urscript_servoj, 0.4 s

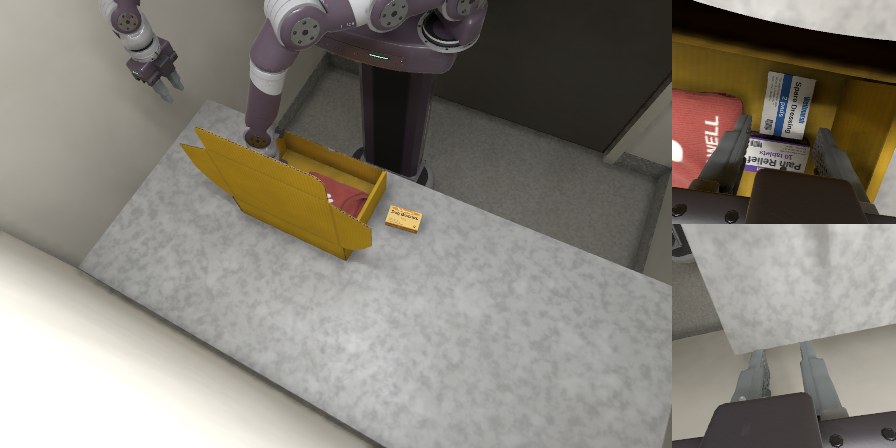R joints 30 29 10 112 0 29 -116, 377 -369 261, -1 0 -100, 100 -6 -1, 31. L joints -40 78 -10 91 155 -14 -117, 440 -102 64, 17 -1 -99, -2 -100 0, 58. Torso joints 884. Base. Camera 808 362 1047, -33 -25 -91, -45 89 -8
servoj([0.5162, 0.5096, 0.1743, 1.9623, -0.0005, 0.5026, -2.0272]) # right
rq_move(171) # right
servoj([-0.7018, 1.3683, -0.1746, 1.5826, 2.6971, -0.2493, -2.0375]) # left
rq_move(98) # left
set_torso([0.884])
set_base([0.000, 0.000, 0.0000])

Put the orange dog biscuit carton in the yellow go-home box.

servoj([0.5160, 0.5085, 0.1745, 1.9634, -0.0006, 0.5018, -2.0270]) # right
servoj([-0.6903, 1.1782, -0.1486, 1.7646, 2.5196, -0.2054, -1.9396]) # left
rq_move(91) # left
